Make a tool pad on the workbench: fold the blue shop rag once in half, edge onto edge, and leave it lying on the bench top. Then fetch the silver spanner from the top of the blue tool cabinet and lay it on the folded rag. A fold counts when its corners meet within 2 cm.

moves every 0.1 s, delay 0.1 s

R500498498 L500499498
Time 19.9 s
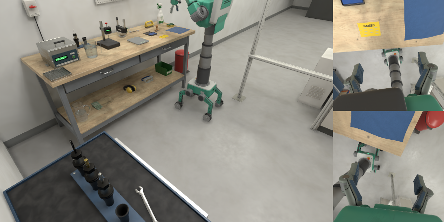C539 R592649913500600500557500582116e661549931 L528629870500600500557500582116e537542791

B501495496
B502482485
B503466473
B503453463
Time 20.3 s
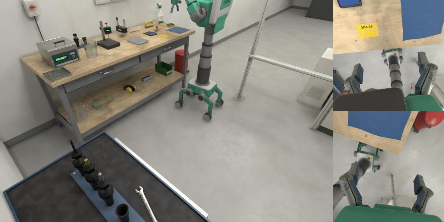C539 R597648917501600501560499580116e670549935 L532629877501600501560499580116e540542801

B503447458
B504448459
B504459466
R498497495 B502475478
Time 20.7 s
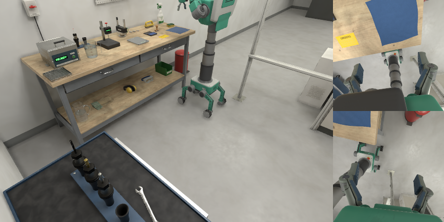C539 R627650942499600499569502572116e697550947 L557630909499600499569501572116e553542829

hold
L487497484
hold
hold
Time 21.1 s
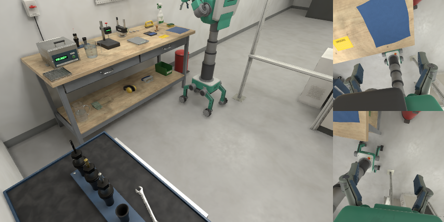C539 R627649940500600500570500571116e696547946 L557629908500600500570500571116e552541828

hold
hold
hold
hold
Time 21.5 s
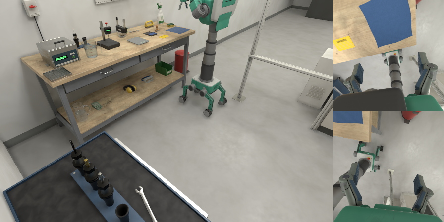C539 R628649941500600500570500571116e699549947 L558629910500600500570500571116e554542831

hold
hold
R485500497500492500460 L490505495500507500460 B500500500
R472504500500483500460 L483513497500515500460
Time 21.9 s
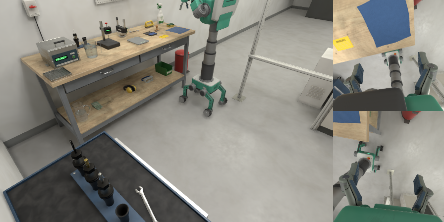C539 R627650942500600500567501574116e697549948 L557630910500600500573501569116e553542831

R456509504500473500460 L474524499500524499460
R445513506501466500500e447518515 L468531500500531499500
R439515504501463501460e445524514 L467535499501534500460
R440516504500462501460e446528512 L469536498501534500460
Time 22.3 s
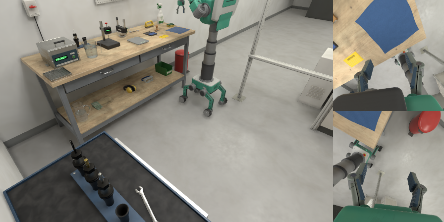C539 R605655944501600500528500596077e676555953 L545643910501600499594500534076e541552833

R442517504500461501460e448531509 L474538498501534500460
R442520504501461501460e449533505 L476540499501534500460
R443524505501461502466e450537502 L479542499501534500464
R444526505500462502500e452541500 L482543498500534501500
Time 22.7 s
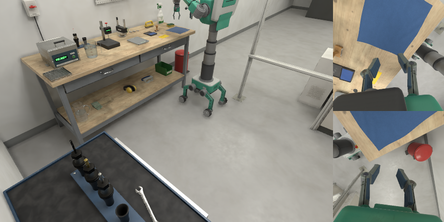C539 R581664946501600500472500596033e654569955 L534660910501600500599499484033e530566835

R447530504500462501500e453545497 L485544498501534501500
R453534503501463501500e457546494 L489543498501533500500
R466530502501470501500 L492534498501526500500
R479521501501480502500 L495522499500517500500
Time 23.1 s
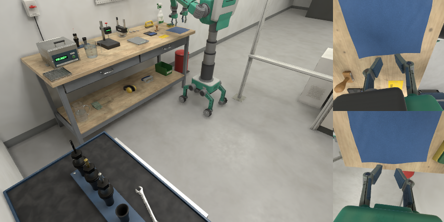C539 R561678947501600499429501570033e637586952 L529678910501600500582499443033e524579837

R492510501501490502500 L499509499500509501500
R499502500
L502499498
hold
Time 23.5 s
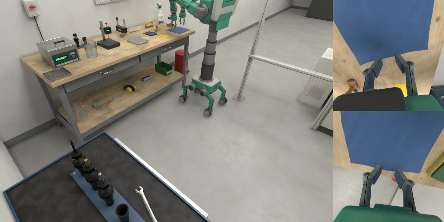C539 R559681948500600500423500564033e635588952 L529681910500600499577499436033e524581838

hold
L500498499
L500497498
R501497498 L501496498
hold
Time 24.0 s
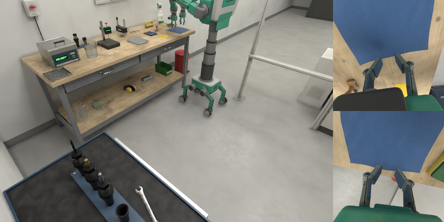C539 R559681948499600500423500564033e635588952 L528681910500600499577499436033e523581837

R501497499
R501498499
hold
R500504499500499500500 L500503498501499500500
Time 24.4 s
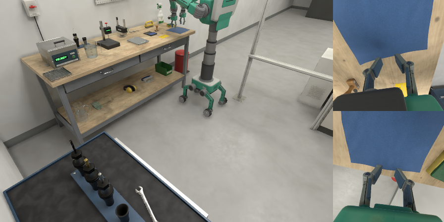C539 R559681948499600500423500564033e635588952 L529681910500600499577499436033e524581837

R500516502500497500500 L502516499501497500500
R501526503500496499500 L503526499501497500500
R501526503 L502526500
R500519501 L501519499
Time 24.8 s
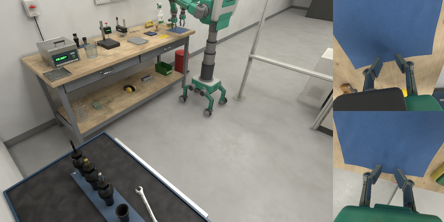C539 R559690949501600500421501561033e633594951 L529690910500600500579500439033e524586840

R501513499 L502512498e499515504
R501508498 L501508498e498513502
hold
hold
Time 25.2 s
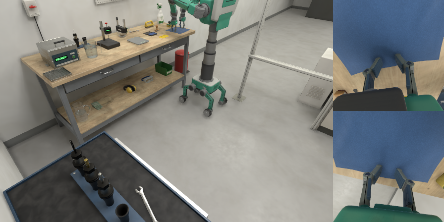C539 R559693949500600500421500561033e632596951 L530693910500600501579500439033e524589841

R500502499500500500490 L499502499500499500490
R501501499500500500490 L500501499500499500490
R501502499500500500490 L500502499500500500490
L500502499500501500490
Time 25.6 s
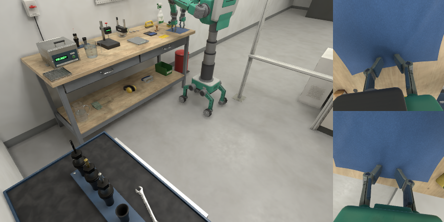C539 R559693949500600500421500561030e632596951 L529693910500600501580500439024e524589841

R501502499500500500490 L500501498500500500490
R501501499500500500490 L500501498500500500490
R501501499500500499490 L500500499500500500493
R501500499500500499493 L500500499500500500493
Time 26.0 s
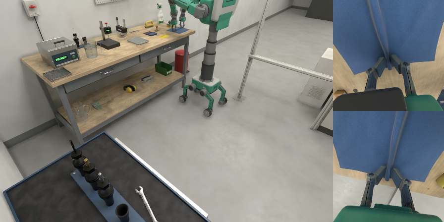C539 R559693949500600500421500561011e632596951 L529694910500600500579500439006e524589841

R501500499500500500494
hold
hold
R499490500e501500500 L499490499
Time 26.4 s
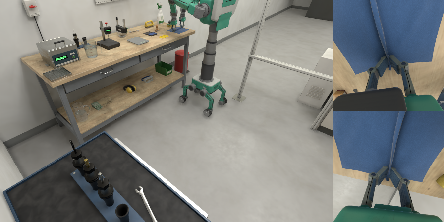C539 R559693949500600500421500561004e632596951 L529694910500600500579500439005e524589841

R497480501501500501500e503495501 L497480501501500501500
R493469505503500504500e503486500 L492468505503500503500
R488463509505500505500e502484498 L488463509504500505500
R481460515506500507500 L480460514506500507500
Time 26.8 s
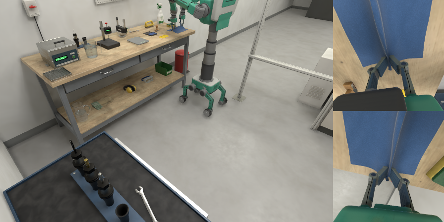C539 R555683952495600504421494561004e634590951 L526683912496600504579505439004e524581839

R475461520506500508500 L474462519506500509500
R472465522506500508500 L472466521506500509500
R473471520506500508500 L474471520506500508500
R479480515506500507500 L479480515506500506500
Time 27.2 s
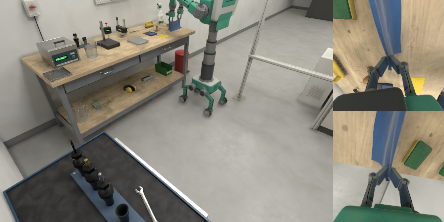C539 R544669960484598512422481560004e633585949 L515669921484598512578520440004e527575838

R487488509505500506500 L487488509505500505500
R499497500504500505500 L499497500504500505500e501499500
R511503491504500504500e509495505 L510503491504500505500
R522509483505500505500e515490507 L522509482504500506500
